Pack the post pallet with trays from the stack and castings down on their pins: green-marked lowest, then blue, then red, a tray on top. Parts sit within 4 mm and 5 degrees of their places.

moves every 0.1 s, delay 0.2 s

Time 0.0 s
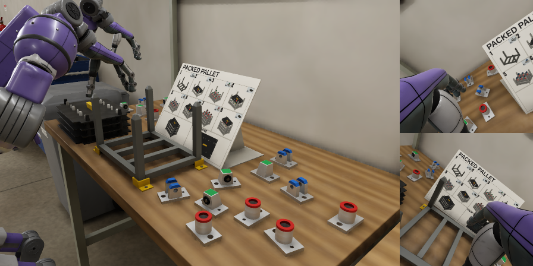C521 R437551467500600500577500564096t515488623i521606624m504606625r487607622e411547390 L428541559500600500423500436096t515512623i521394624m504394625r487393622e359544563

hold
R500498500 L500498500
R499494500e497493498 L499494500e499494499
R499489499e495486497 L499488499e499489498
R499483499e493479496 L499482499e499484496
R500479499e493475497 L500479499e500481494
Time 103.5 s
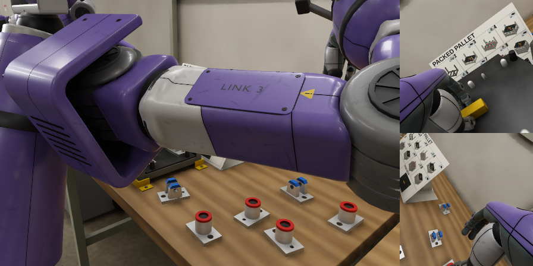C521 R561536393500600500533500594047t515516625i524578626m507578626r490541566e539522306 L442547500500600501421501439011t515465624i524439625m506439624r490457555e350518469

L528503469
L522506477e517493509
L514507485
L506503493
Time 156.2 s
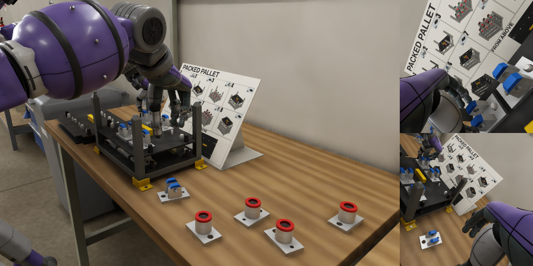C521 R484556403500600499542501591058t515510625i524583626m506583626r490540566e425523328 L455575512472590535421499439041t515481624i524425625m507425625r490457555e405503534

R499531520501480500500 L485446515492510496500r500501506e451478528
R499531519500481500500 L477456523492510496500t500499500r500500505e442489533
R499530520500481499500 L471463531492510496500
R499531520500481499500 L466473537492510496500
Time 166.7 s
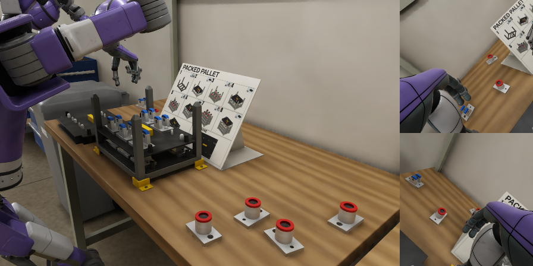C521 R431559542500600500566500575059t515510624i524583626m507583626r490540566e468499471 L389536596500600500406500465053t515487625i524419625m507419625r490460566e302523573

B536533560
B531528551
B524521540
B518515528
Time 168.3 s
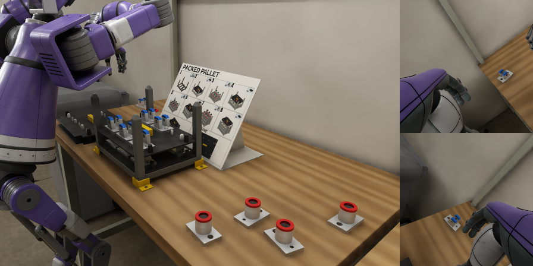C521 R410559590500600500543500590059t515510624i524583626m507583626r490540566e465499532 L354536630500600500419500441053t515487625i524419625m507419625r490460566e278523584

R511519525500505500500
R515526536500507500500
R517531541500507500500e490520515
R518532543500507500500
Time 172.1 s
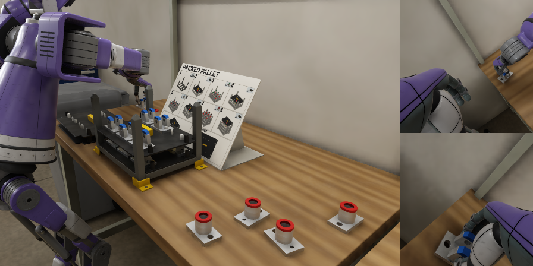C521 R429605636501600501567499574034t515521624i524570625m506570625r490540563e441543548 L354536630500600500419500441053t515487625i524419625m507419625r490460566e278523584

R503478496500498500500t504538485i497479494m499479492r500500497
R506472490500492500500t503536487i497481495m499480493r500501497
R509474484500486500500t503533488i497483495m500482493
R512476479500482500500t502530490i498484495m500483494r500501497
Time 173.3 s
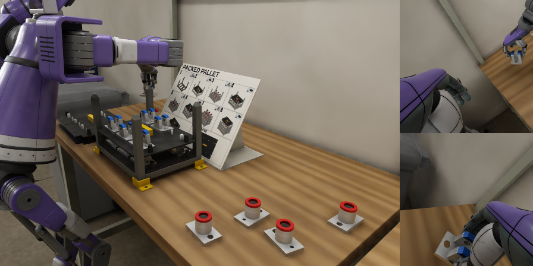C521 R440585615501600501519498598035t515520624i523570625m506570626r490543555e474532528 L354536630500600500419500441053t515487625i524419625m507419625r490460566e278523584

R515486473500481501500t503534488i499483495m500483493
R516486473500481500500t503535488m500482493
R515485474499481500500
R515486474499481500500t503534489e512491473
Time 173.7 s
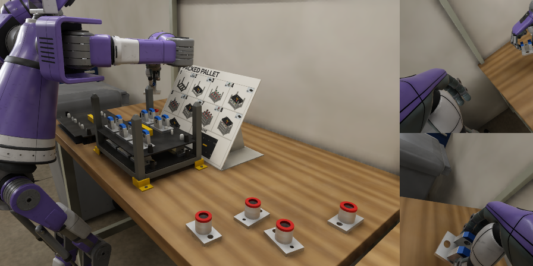C521 R446579604500600502492498600034t515521624i524570625m506570626r490543555e484530515 L354536630500600500419500441053t515487625i524419625m507419625r490460566e278523584

R515486474499481500500t503532490i497484496m499483494
R514487475500483501500t502530491i498485496m499484494
R511489480500486501500t502528492i498486497m499485495
R507494488500491500500t502527492i498487496m499486495
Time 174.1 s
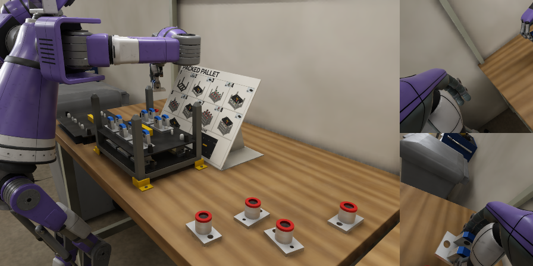C521 R453573593500600501466499594034t515521624i524570625m507570626r490543555e489527503 L354536630500600500419500441053t515487625i524419625m507419625r490460566e278523584

R503497496499496500500t502526493i498487497
Rt502525493i498488496m499487495
Ri499488497
B499500500
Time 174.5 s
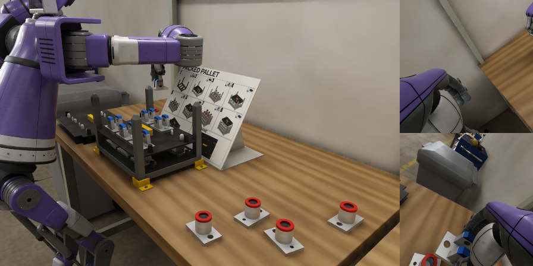C521 R455571589500600501456499590034t515521624i524570626m507570626r490543555e491527497 L354536630500600500419500441053t515487625i524419625m507419625r490460566e278523584

Rt502529491i499486496m499485494 B492497500
Rt503532490i498484496m499484494 B480492500
R499499497 B465486500
B452482500
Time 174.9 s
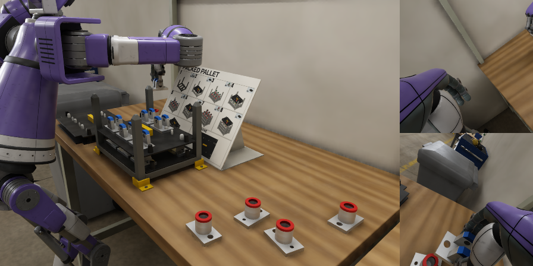C521 R455571588499600500456499590034t515521624i524570625m506570626r490543555e490527497 L354536629500600499419500441053t515487625i524419625m507419625r490460566e277523583

B445479501
Rt502531490m500484494 B443478501
B446479501
Rt502530491i498485496 B454482500
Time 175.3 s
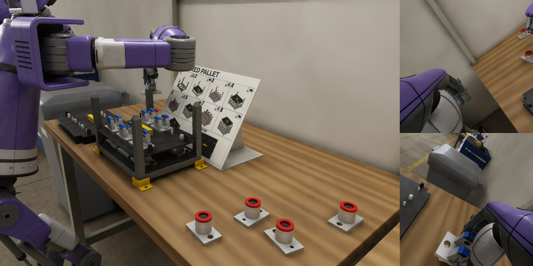C521 R448571567500600501456499590034t515521624i524570626m506570626r490543555e486527479 L348536608500600500419500441053t515487625i524419625m507419625r490460566e272523565

B465486500
B478492500
Rt502529492i499486496m500485495
Rt502528492
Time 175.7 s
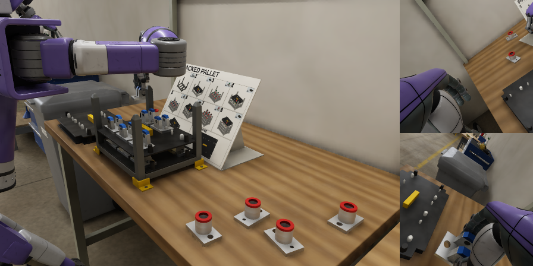C521 R443571548500600501456499590034t515521624i523570626m506570626r490543555e480527458 L342536589500600500419500441053t515487625i524419625m507419625r490460566e266523544

hold
Rm499486495
Rt502527492
hold
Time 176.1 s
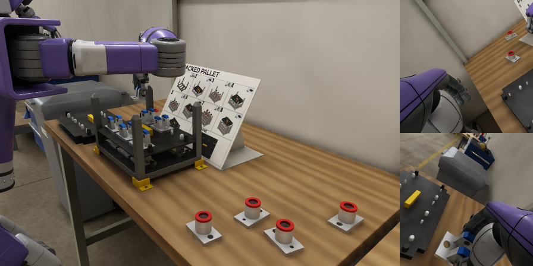C521 R443571548499600501456499590034t515520624i524569625m507570626r490543555e479527456 L342536590500600500419500441053t515487625i524419625m507419625r490460566e266523542

hold
hold
hold
hold
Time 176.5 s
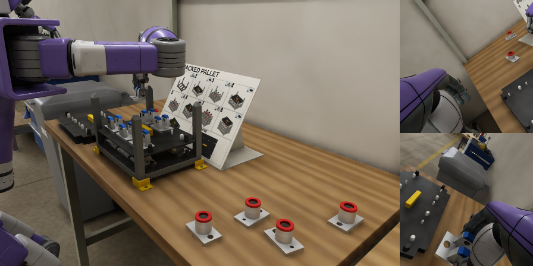C521 R443571548500600501456499590034t515520624i524569625m507570626r490543555e479527456 L342536589500600500419500441053t515487625i524419625m507419625r490460566e266523542

R500483499500493500500
R501468499500486500500
R502458497500481500500
R503459493500480500500
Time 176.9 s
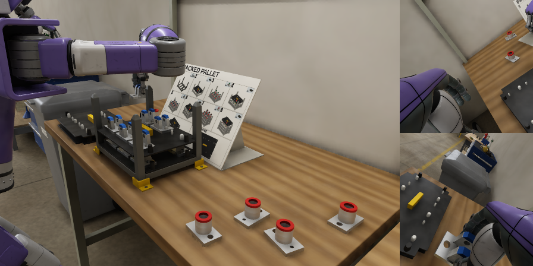C521 R443567547499600501450499587034t515520624i524569625m507570626r490543555e479526457 L342536589500600500419500441053t515487625i524419625m507419625r490460566e266523542

R507460487500480500500t503528492
R511465480500481500500
R516476472500481500500e503492489
R519486466500480500500e504496484
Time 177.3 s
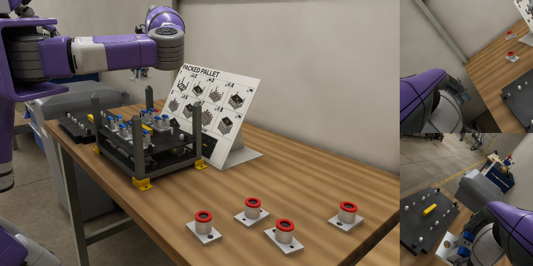C521 R445550543499600501428499569034t515520624i524569625m507570626r490543555e478521459 L342536589500600500419500441053t515487625i524419625m507419625r490460566e266523542

R522496462499480500500e505502480
R522501462499480500500e504505480
R521507463499481500500e504507481
R521507463500481500500e504505480
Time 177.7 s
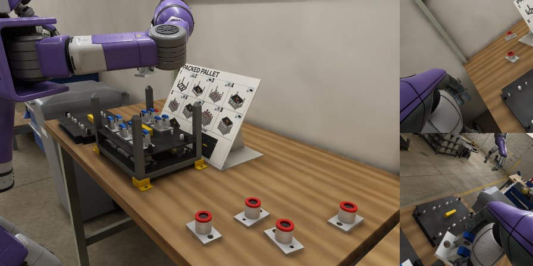C521 R453545530499600501412499547034t515520624i524569625m507570626r490543555e480520453 L342536589500600500419500441053t515487625i524419625m507419625r490460566e266522542

R522511461499480500500e503507481
R521510462499480500500e502505482
R521510463499480500500
R521512462499480500500
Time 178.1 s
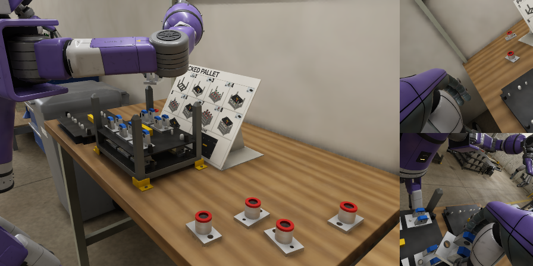C521 R462548514499600502402498520034t515520624i524569625m507570626r490543555e482523444 L342536589500600500419500441053t515487625i524419625m507419625r490460566e266523542

R521510463499481500500
R520512463499481500500
R521513463499481500500e500500483
R520515464499481499500e499491480
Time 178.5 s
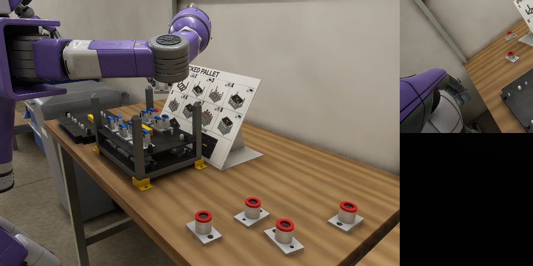C521 R470553499498600501400498492034t515520624i524569625m507570626r490543555e482525437 L342536589500600500419500441053t515487625i524419625m507419625r490460566e266523542

R519518465499480499500e498484479
R518522467499480500500e498484482
R515528474499480500500e499493490
R511533481500481500500e499502493
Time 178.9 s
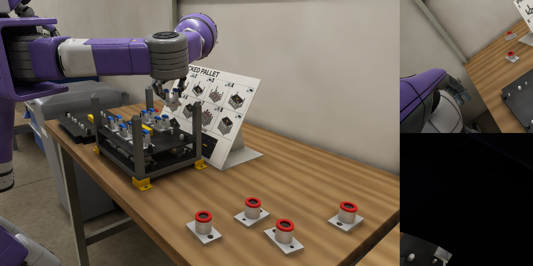C521 R478560484498600500407498464034t515520624i524569625m507570626r490543555e482522429 L342536589500600500419500441053t515487625i524419625m507419625r490460566e266522542

R506532489500483500500
R503527495500487500500
R501517498500492499500
hold
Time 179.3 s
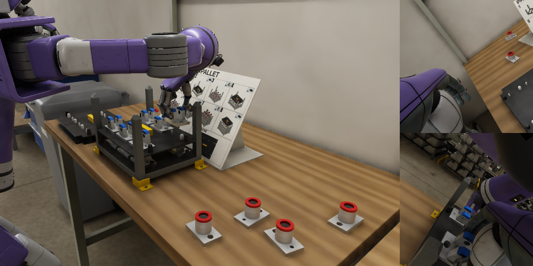C521 R482572477497600500419497442034t515520624i524569625m507570626r490543555e481522426 L342536589500600500419500441053t515487625i524419625m507419625r490460566e266522542

hold
hold
R500504500
R499510500
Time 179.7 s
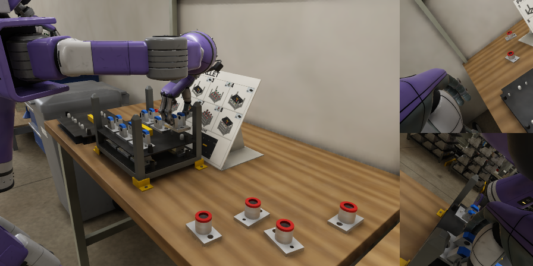C521 R483575477498600500421498438034t515520624i524569625m507570626r490543555e482523426 L342536589500600500419500441053t515487625i524419625m507419625r490460566e266522542

R499513500500500501500
R500513500
R500511500
R500510500
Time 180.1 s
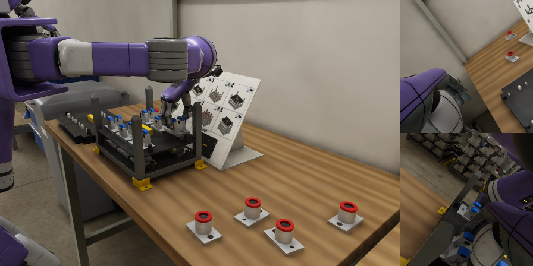C521 R482579477497600500421498438034t515520624i524569625m507570626r490543555e482524427 L342536589500600500419500441053t515487625i524419625m507419625r490460566e266522542

R500506500
hold
hold
Rt501515497i499493499m499492498
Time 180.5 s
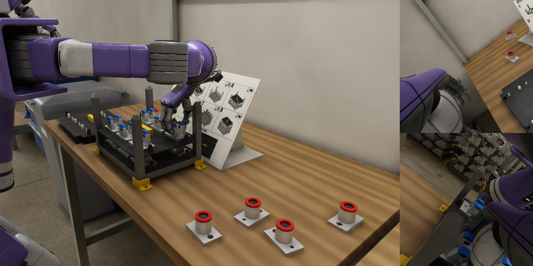C521 R482583477497600500421498438034t515521624i524570625m507570626r490543555e482526427 L342536589500600500419500441053t515487625i524419625m507419625r490460566e266522542

Rt500501500i500500501m500499500
R500499500t500499500i500501500m500501500
R500497501t500499500i500501500m500502500
R499488501t500499499i500502499m500502499
R498478502500502500500t500498500i500503500m500503500
R494474505500508500500t500493499i500508499m500508499r500499504
R490476508500515500500t500492500i500509500m500509500r500499505e499490495
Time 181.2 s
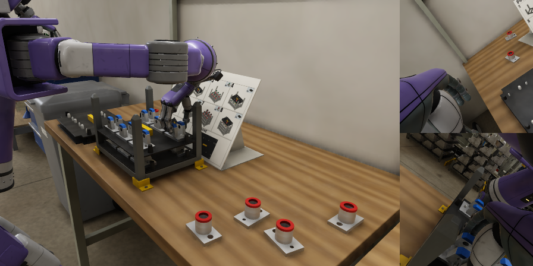C521 R482581477497600500421498438039t515518624i524572626m507572626r490543555e482525427 L342536589500600500419500441053t515487625i524419625m507419625r490460566e266522542

R486481512500519500500t500495500r500499505
R483486514500520500500t500499501m500503500r500499506
R481492517500521500500r500499505
R480495518500521500500t500501500r500499504
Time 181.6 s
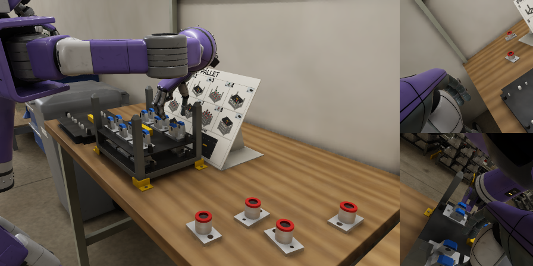C521 R479571480498600500412498453055t515511624i524581626m507581626r490542560e481522426 L342536589500600500419500441053t515487625i524419625m507419625r490460566e266522542

R479499518500520500500r500499502
R479500517500519500500
R479502518501520500500r500500501
R479503518501520501500
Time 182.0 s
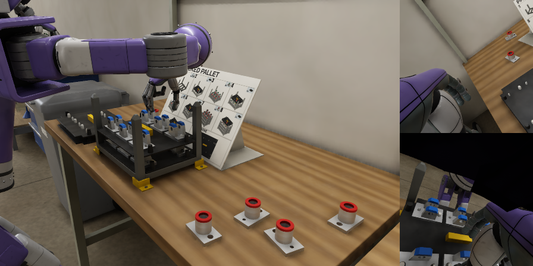C521 R470569487499600500402499481055t515512624i524582626m507582626r490540565e481522425 L342536589500600500419500441053t515487625i524419625m507419625r490460566e266522542

R479503517501520501500e499498495
R480504517500520500500
R479504518500520500500
R479506518500520500500
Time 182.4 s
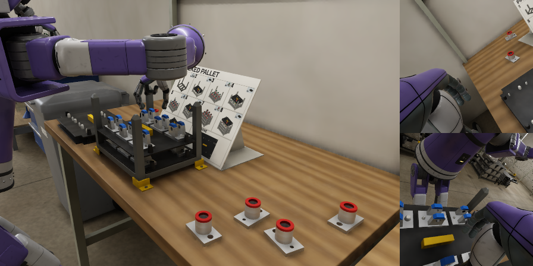C521 R462570494499600501400498509055t515512624i524582626m507582626r490540566e481522423 L342536589500600500419500441053t515487625i524419625m507419625r490460566e266522542

R480505518501520500500
R479506517501520500500
R479506517501520500500
R479506517500520500500
